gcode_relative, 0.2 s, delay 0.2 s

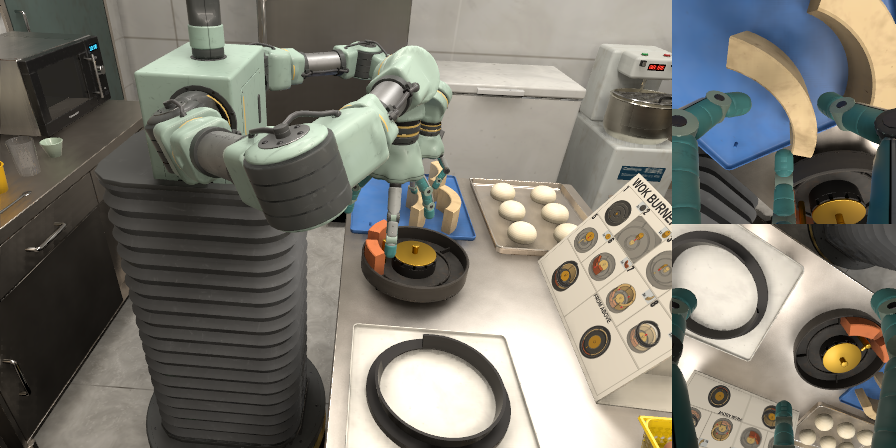R 389 -242 281, 0 0 -100, 0 100 0, 142, tips 0 -82 147, 71 41 147, -71 41 147. L 503 244 114, 0 1 -100, 100 1 0, 62, tips 0 39 146, 33 -19 147, -33 -19 146. Base. Camera 334 -914 688, -5 85 -53, 100 7 3

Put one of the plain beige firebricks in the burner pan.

T2 G91 G1 X-1.0 Y-2.8 Z-23.0 A-0.5 B0.1 C0.0 S62.2
